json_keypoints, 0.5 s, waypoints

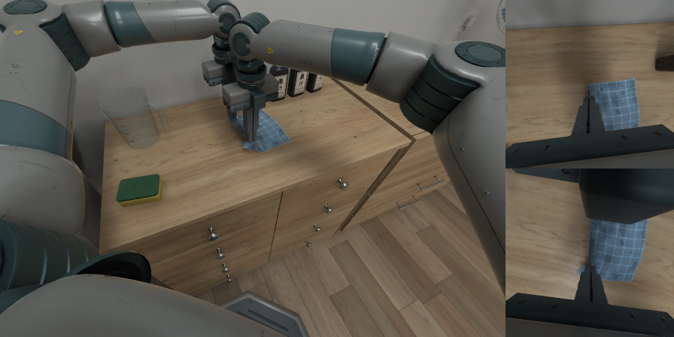R 546 211 44, 0 1 -100, 78 -63 0, 2. L 629 313 45, 0 0 -100, 78 -63 0, 2. Camera 126 32 456, 59 24 -77, 38 -92 0
{"right": {"points": [545.7, 210.1, 164.2, 537.4, 217.7, 44.2, 554.4, 204.0, 44.2]}, "left": {"points": [628.7, 313.5, 165.0, 637.8, 306.0, 45.0, 620.4, 320.1, 44.9]}}

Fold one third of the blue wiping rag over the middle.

{"right": {"points": [561.4, 197.6, 153.3, 552.7, 205.6, 33.3, 570.5, 191.2, 33.3]}, "left": {"points": [643.0, 301.8, 154.7, 652.6, 294.2, 34.7, 634.6, 308.8, 34.6]}}
